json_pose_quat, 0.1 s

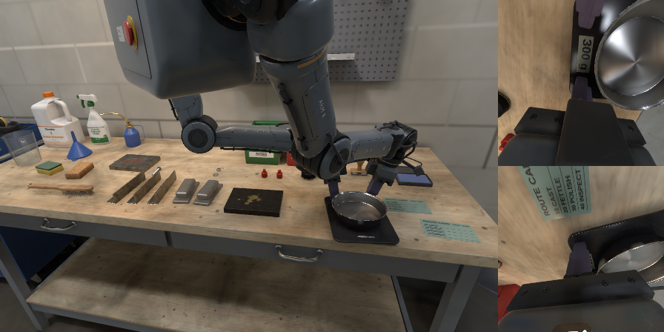R 515 -105 33, -19 18 -97, -69 -72 0, 0. L 431 -37 34, 16 -15 -98, -70 -72 0, 0. Base. Camera -197 -545 534, 47 77 -44, 84 -54 -5
{"right": {"position": [0.515, -0.105, 0.033], "rotation": [0.048, -0.919, 0.371, 0.121], "gripper": 0.000}, "left": {"position": [0.431, -0.037, 0.034], "rotation": [0.040, 0.921, -0.373, 0.103], "gripper": 0.000}, "base": [0.000, 0.000, 0.000]}

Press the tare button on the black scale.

{"right": {"position": [0.515, -0.105, 0.031], "rotation": [0.048, -0.919, 0.371, 0.120]}, "left": {"position": [0.431, -0.037, 0.044]}}
